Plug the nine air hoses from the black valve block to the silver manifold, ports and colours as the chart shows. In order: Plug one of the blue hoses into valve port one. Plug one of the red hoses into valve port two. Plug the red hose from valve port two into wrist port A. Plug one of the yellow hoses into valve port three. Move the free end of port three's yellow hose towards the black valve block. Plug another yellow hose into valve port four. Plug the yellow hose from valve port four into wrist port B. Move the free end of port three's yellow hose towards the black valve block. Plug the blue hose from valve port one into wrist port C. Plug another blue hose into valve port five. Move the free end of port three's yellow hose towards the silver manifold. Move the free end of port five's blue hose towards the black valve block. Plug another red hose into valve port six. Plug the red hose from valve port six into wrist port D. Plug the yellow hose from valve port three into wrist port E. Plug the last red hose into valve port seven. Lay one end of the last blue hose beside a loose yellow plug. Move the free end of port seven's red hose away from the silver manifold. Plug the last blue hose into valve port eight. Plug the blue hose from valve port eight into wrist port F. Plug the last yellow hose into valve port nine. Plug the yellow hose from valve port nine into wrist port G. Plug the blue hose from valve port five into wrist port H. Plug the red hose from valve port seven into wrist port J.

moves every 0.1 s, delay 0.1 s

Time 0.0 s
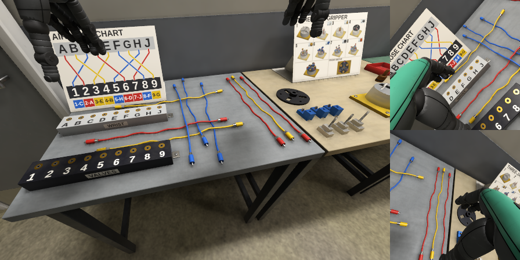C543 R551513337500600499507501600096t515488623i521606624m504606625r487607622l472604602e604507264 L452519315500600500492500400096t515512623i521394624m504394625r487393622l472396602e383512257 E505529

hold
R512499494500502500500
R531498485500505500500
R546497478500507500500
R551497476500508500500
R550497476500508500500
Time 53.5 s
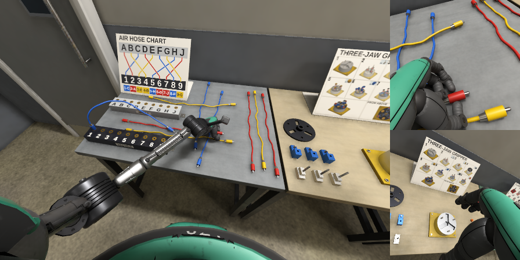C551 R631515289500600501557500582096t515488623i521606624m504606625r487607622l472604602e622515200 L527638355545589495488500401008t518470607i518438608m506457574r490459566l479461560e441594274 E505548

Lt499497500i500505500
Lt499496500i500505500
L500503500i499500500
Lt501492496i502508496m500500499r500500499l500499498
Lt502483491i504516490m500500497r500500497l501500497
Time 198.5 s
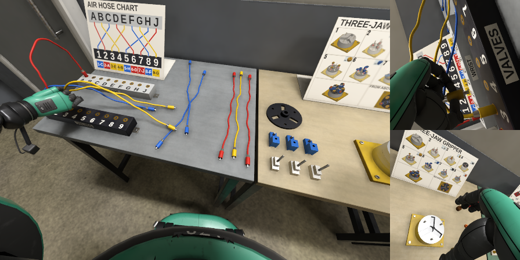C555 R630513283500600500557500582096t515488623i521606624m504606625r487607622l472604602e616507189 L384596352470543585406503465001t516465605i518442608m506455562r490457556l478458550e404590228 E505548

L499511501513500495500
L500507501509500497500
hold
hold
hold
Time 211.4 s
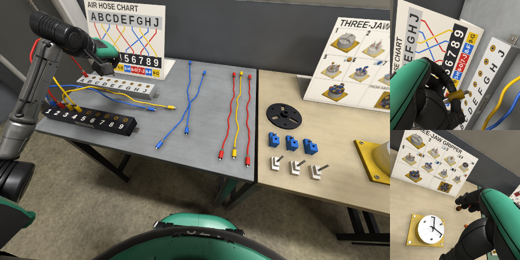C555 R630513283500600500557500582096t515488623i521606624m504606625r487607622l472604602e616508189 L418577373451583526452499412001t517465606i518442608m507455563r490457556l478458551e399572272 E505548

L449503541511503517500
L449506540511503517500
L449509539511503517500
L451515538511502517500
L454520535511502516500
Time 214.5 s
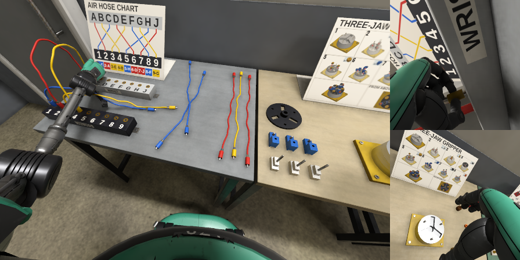C554 R630513283500600500557500582096t515488623i521606624m504606625r487607622l472604602e616508189 L376603405420532552447503415001t517465606i518442608m507455563r490457556l478458551e410578277 E505548

hold
hold
L498506500
L498508500
L498510500
L497512500
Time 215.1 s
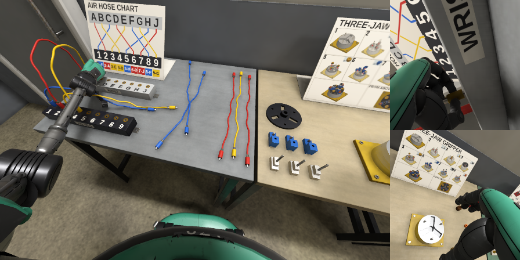C554 R630513283499600501557500582096t515488623i521606624m504606625r487607622l472604602e615508190 L375604405421532552446504416001t516465606i518442608m507455563r490457556l478458551e410578278 E505548

L496512500
L496513499
hold
L495513498
hold
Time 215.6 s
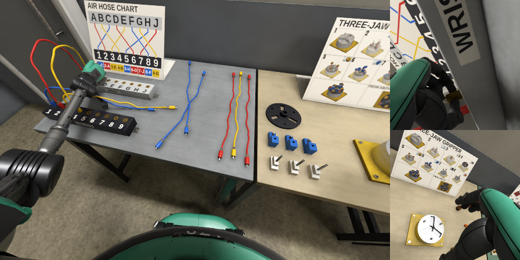C554 R630513283499600501557500582096t515488623i521606624m504606625r487607622l472604602e615508190 L375604405421531552446504416001t516465605i518442608m507455563r490457556l478458551e410578278 E505548

L496512497
L497512497498499500500
hold
L496510498
hold
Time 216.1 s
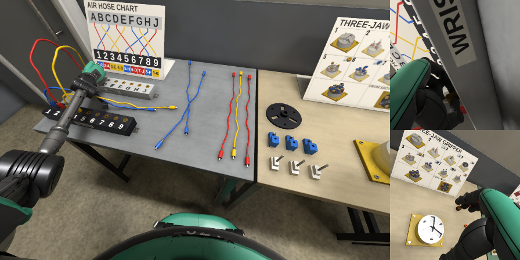C554 R630513283499600500557500582096t515488623i521606624m504606625r487607622l472604602e615508189 L375605404421532552447504415001t516465605i518442608m507455563r490457556l478458551e410578277 E505548

hold
hold
L498504500
L500500501
L500498501
L499497501
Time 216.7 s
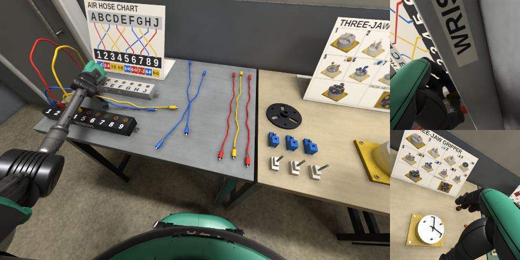C555 R630513283500600500557500582096t515488623i521606624m504606625r487607622l472604602e616507189 L376605405420533551447503415001t517465606i518442608m507455563r490457556l478458551e411578277 E505548

L499496500
hold
hold
hold
L499499500t502489494i503512494
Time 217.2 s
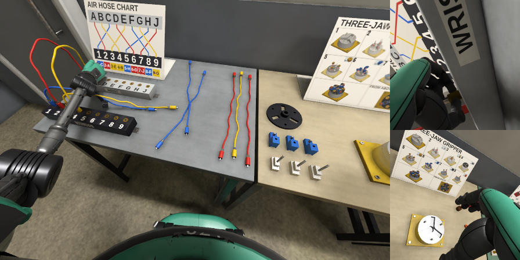C555 R630513283500600500557500582096t515488623i521606624m504606625r487607622l472604602e616507189 L376604404420532551447503415001t518465606i518442608m507455563r490457556l478458551e410578277 E505548

L500500500t499500500i500501500
Lt499501500i498500500
Lt498502500i494499499
Lt500503500i499499499
L500501500t500503500i499498499
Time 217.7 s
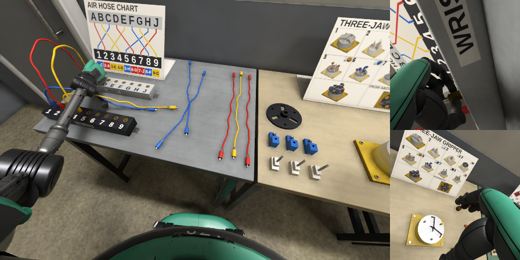C555 R630513283500600500557500582096t515488623i521606624m504606625r487607622l472604602e616507189 L376604405420532551447503415005t518468606i518440609m507455563r490457556l478458551e410578277 E505548

L506498496t500508500i499492499m500501504r500502504l500501501
L513495491t499505501i498491499m500502507l501503503
L516491489t499503500i499495499m500502507r500502507l501502505
L514487491i500499500m500500506r500500504l500501503
L512484492m500499505r500500504l500500502
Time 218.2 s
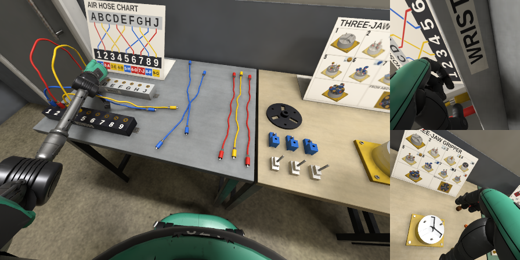C555 R630513283500600500557500582096t515488623i521606624m504606625r487607622l472604602e616507189 L382600401420532551447503415014t517474606i517432607m507457571r490459562l478461556e409581273 E505548

L511483493l500500502
L511483493r500500502
L512482493499500498500r500500502
L520483490494499490500l500500502
L529485486488498481500r500501501
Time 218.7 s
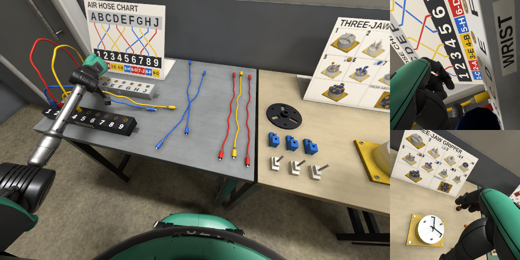C555 R630513283500600500557500582096t515488623i521606624m504606625r487607622l472604602e616508189 L390592396423541549448503415014t517474606i517433608m507456574r490459565l478461558e406580270 E505548

L536485483485497476500
L537486482484497475500
L539488482485496474500
L540490481485495474500
L541492480485494474500
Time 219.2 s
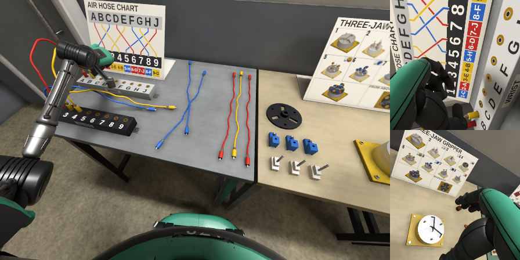C555 R630513283500600500557500582096t515488623i521606624m504606625r487607622l472604602e616507189 L409588386447580529455502411014t517474606i517433608m507456574r490460566l478461559e408578275 E505548

L542494480486494474500
L543497480487493473500
L544499479487493473500e524508508
L546500477488492473500
L548500476489491473500
